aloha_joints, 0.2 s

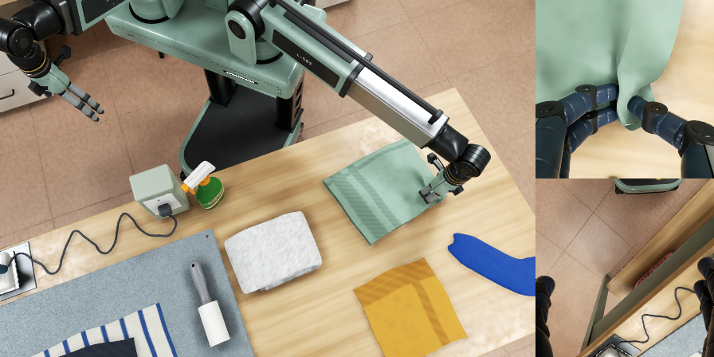R joints 0 113 3 0 -113 -90, 440 -171 1136, 0 0 -100, 0 100 0, 126, tips 0 -75 146, 12 74 147, -12 74 147. L joints 76 83 202 0 -83 -113, 199 770 899, 0 0 -100, -80 60 0, 7, tips 0 11 142, 12 -13 145, -12 -13 144. Torso joints 707. Camera 700 507 2008, -30 -16 -94, -41 91 -2
[1.328, 1.453, 0.202, 0.003, -1.450, -1.977, 0.05, 0.000, 0.011, 0.142, 0.012, -0.013, 0.145, -0.012, -0.013, 0.144, 0.000, 1.968, 0.003, 0.000, -1.967, -1.571, 1.00, 0.000, -0.075, 0.146, 0.012, 0.074, 0.147, -0.012, 0.074, 0.147, 0.707]

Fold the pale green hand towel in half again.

[1.327, 1.443, 0.203, 0.001, -1.443, -1.973, 0.00, 0.000, -0.010, 0.131, 0.012, 0.005, 0.137, -0.012, 0.005, 0.137, -0.001, 1.969, 0.004, -0.001, -1.969, -1.569, 1.00, 0.000, -0.075, 0.146, 0.012, 0.074, 0.147, -0.012, 0.074, 0.147, 0.706]
